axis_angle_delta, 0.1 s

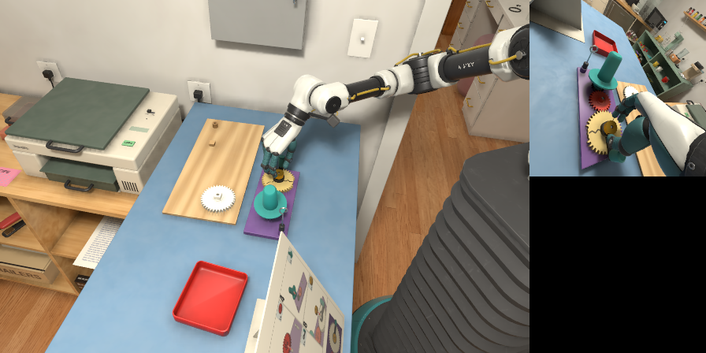R 430 -415 69, 3 1 -100, 91 41 3, 32, tips 15 24 124, 24 71 126, 7 70 125, -10 41 60, -21 40 55. Base. Camera 700 273 783, -22 -67 -71, -95 30 2

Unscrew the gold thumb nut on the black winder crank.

position: 0.0 0.1 0.1; rotation: 0.01 -0.02 -1.00 20.0; gripper: 3.2; thumb: 0.0 -0.1 0.0; index: 0.0 0.0 -0.1; middle: 0.0 -0.1 0.0; ring: 0.0 -0.1 0.5; little: 0.0 0.0 0.3
base: 0.0 0.0 0.0
